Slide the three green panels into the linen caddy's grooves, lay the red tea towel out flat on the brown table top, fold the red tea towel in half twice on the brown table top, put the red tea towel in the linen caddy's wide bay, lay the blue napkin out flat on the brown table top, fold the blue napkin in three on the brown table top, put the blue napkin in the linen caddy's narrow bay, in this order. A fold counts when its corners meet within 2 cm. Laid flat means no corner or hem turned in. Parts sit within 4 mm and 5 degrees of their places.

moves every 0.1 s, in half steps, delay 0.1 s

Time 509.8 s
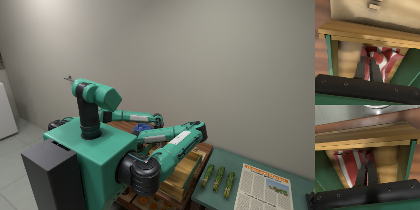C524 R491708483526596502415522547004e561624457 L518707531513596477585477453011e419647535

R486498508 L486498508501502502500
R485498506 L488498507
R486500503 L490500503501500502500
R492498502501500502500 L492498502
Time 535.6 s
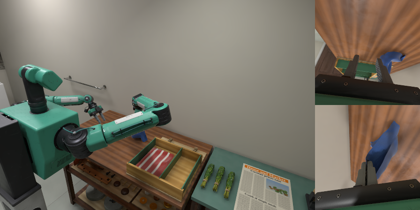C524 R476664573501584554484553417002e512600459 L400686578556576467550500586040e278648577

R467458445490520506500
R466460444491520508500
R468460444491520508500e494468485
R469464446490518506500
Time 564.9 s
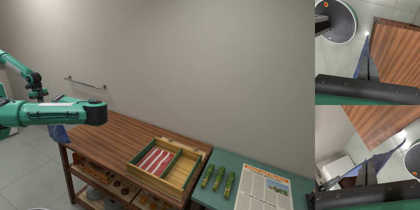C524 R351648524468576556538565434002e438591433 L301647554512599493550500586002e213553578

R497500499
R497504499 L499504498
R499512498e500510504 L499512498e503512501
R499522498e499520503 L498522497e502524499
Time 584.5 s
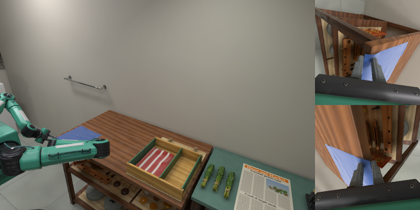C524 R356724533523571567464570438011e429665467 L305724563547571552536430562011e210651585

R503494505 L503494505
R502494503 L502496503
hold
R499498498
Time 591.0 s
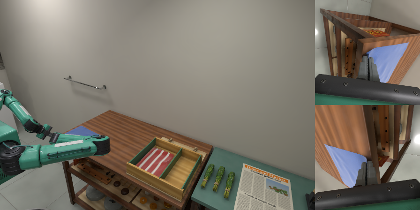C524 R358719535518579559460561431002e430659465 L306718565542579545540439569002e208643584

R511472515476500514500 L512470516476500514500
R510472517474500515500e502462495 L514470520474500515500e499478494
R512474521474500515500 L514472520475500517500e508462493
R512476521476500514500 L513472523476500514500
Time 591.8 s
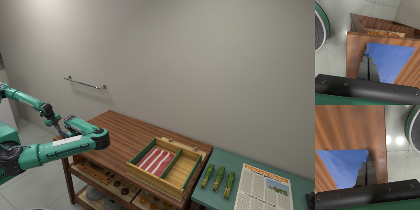C524 R363709543499596526451523416002e430647464 L312707575524596513549477584002e210629582

R516490528478500515500 L517490530477500513500
R516496528478500515500 L519494530477500513500e539506508
R517500525477500513500 L519500530477500513500
R518506524477500513500 L519506529477500513500
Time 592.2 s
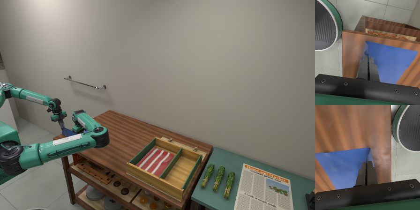C524 R366708550489599510450503414002e428647469 L316706582514599496550497586002e217629583

R517508525476500514500 L518512527477500513500
R514512524476500514500e479514540 L518516527477500516500
R513518523476500514500 L517520525477500516500
R514520520476500514500 L516522523476500514500
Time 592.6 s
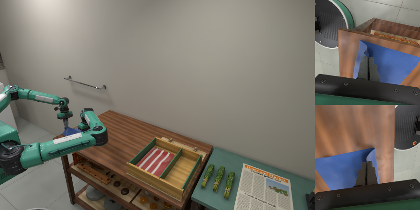C524 R370710555479597492450482415002e425650476 L320709588503597478550518585002e227633585

R514520520477500516500 L515522522476500514500
R513520518477500516500 L514522520477500516500
R512522516476500514500 L513522518477500516500
R507524512476500514500 L510524513477500513500
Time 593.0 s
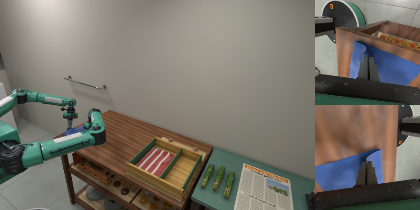C524 R373715560468591474454461420002e419655484 L323714593493591460547538580002e239641586

R505522509479500512500 L506524510479500512500
R503518505483500510500 L503522505483500510500
R503514501486500508500 L501516502487500510500
R501510497491500505500 L500510500492500507500
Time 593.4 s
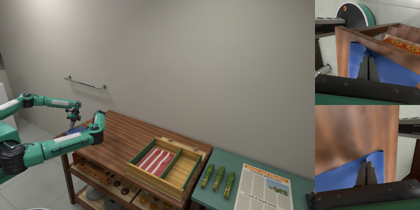C524 R374720562461583461458446427002e413661491 L325719595486583447543554573002e249649585

R501504497495500503500 L499506498495500503500
R499500498
L499500498
hold
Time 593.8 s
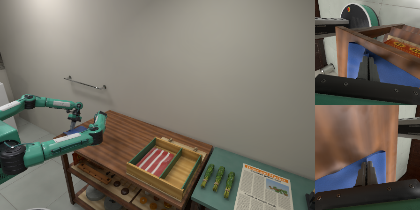C524 R374721562459581458459443429002e411663493 L325720595484581444542557571002e253651585

hold
hold
R498498497500500500515 L498496497500500500506
R497496495500500500512 L497496495500500500512
R496494493 L496496493
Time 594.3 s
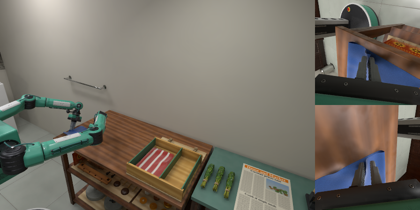C524 R374720562459581458459443429017e411663493 L324720595484581444542557571014e253651585

R496494493500500500505 L496496493500500500505
R497490495 L496494493
R497492495 L496494493
hold
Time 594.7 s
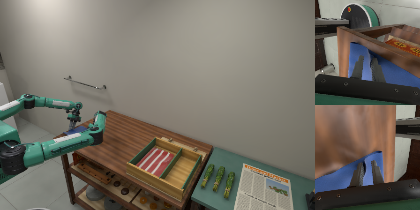C524 R374720561459581458459443429019e412662492 L324720594484581444542557571019e251651585

hold
R504498495 L497498502
R508498493 L491498505
R517496490 L483498510
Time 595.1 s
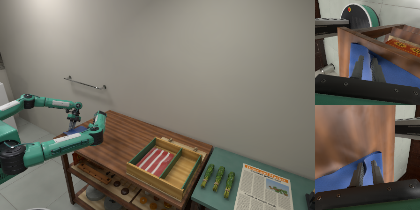C524 R374719560459581458459443429019e412662492 L323719594484581444542557571019e251651585

R524496486 L476498514
R528496484 L472496516
R526498485 L474496515
R519498489 L479498512
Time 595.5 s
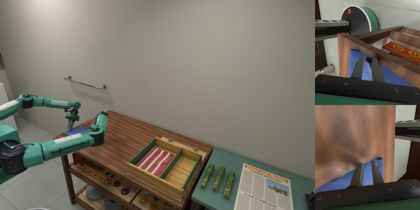C524 R379719558459581458459443429019e415662489 L319719598484581444542557571019e248651586

R514496492500500500504 L488498507500500500504
R507490496503498498500 L492494502502500499500
R502480496506500494500 L494486497505500497500
R500462496513500490500 L489474493510500494500e478470501
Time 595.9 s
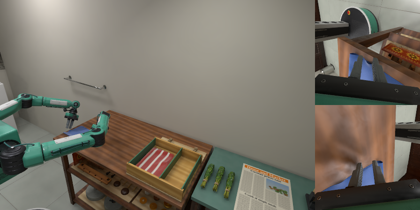C524 R382718557460582459459444428023e416661488 L316719599484582445542556571023e245650586

R498452497517498490507e517462481 L485466490516500491500
R494458501518490492500 L482462485519500489500
R489474504516480496506 L483464482521500488506
R483488510512472498500 L486474480521500488500
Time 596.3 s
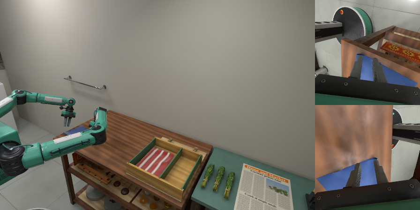C524 R382710557467589468459456420036e420654484 L313712597490589455545544577025e236643586

R481494511511470499505 L492486477520500486500
R479496512510470501500 L492494474520500486503
R478498510510470501506 L493496472521500488506
R478498510511470499500 L494498469521500488500
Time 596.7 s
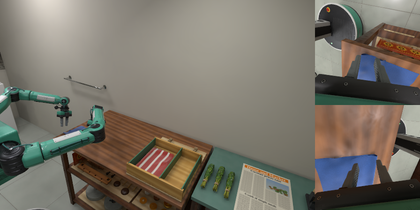C524 R377709560474591469478463410047e417653487 L311710592498595469549528583035e225637586

R479498512511470499506 L494498469521500488503
R477498513512470500500 L492498470520500486500
R477498513512470500505 L492498470520500486503
R476498511511470499500 L492498470521500488500
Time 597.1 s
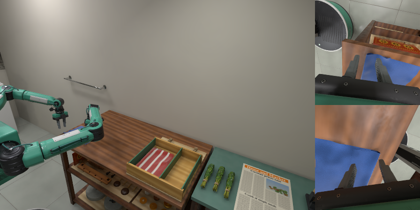C524 R373709563481594471499470405058e414652490 L310710586507598484550510586041e217634584

R477498513511470499507 L494496469523500487503
R479498512512470500500 L494498469521500488500
R479498512512470500505 L492498470521500488503e481486495
R477498513511470499500 L493496472521500488500
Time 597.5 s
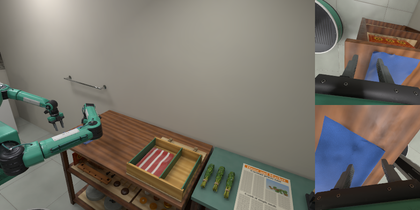C524 R368709566488596475520478405070e412652493 L309710580516599500550491586047e210632582

R477498513511470499506 L494496469521500488504
R477498513509470500500 L492498470521500488500
R478496515512470500506 L494496469522500485503
R480498514512468500500 L494496469522500485500
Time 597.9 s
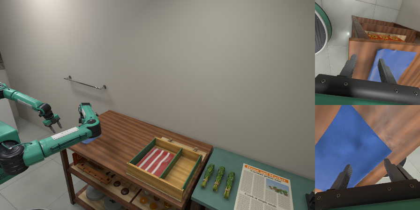C524 R363709569493598480541484410082e409651496 L307709574525595516549473583054e206629581

R479498512512468500505 L494496469521500488503
R477496513511470499500 L494494469521500488500e502498499
R477496513511470499506 L494496469521500488503
R477496513512470500500 L493498472521500488500
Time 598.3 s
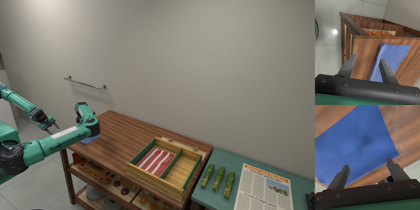C524 R359708573497599487561491421093e407650498 L306708568534589531545456577060e205629581

R478496515512470500506 L493504476521500488503
R477498513512470500500 L494514478521500488500
R477498513509470500504 L495524480521500488500
R479498512509474500500 L496530484519500489500
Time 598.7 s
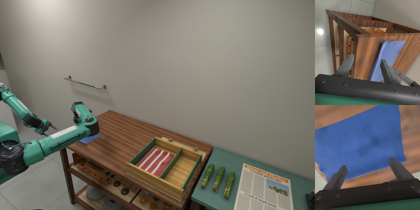C524 R354708576499600495577497437103e405650500 L305711563542580544541441570063e206633582

R481496511509478500500 L497530490517500490500e520538511
R487496505507484501500 L499522494512500493500
R492498502504490500500 L500512496507500496505
L501506497503500498500
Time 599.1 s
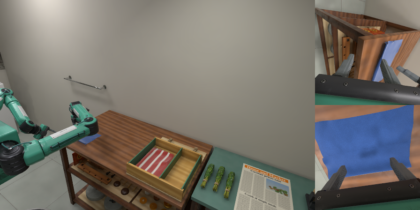C524 R350708578500600500586500449103e403650501 L304716562546572552537431563063e210641584

R499498498500498500505
L501498497500500500497
L501498497
R501498497500500500497
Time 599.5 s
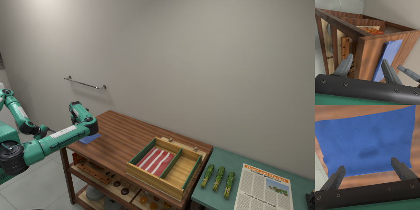C524 R350708578500600500587500450108e403650501 L304717562547571552536430562068e211642585

L501498497500500500507
hold
hold
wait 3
R501502497
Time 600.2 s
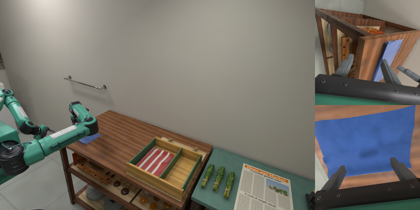C524 R350708578500600500587500450105e403650501 L304717562547571552536431562065e211642585

R499506498
R499512498
R501520497
R501528497
